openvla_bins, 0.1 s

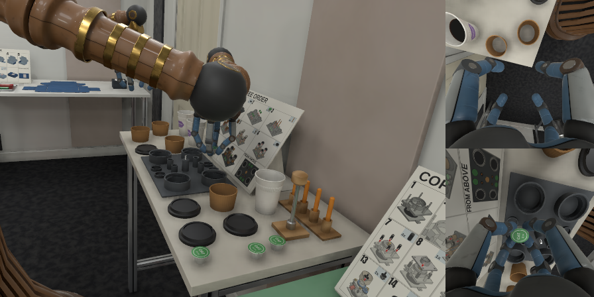R -36 2 1075, -9 94 32, -98 -14 13, 23, tips 0 -22 177, 22 0 177, 0 21 178, -21 0 177. L -375 -276 1420, -9 94 32, -11 31 -94, 96, tips 0 58 179, 58 0 179, 0 -57 179, -57 0 179. Base. Camera 453, 9 -94 -33

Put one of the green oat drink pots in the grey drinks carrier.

125 127 146 129 125 127 11 128 128 128 128 128 128 128 128 128 128 128 128 128 128 128 128 128 128 125 128 128 128 128 128 128 128 128 128 128 128 128 128 128 128
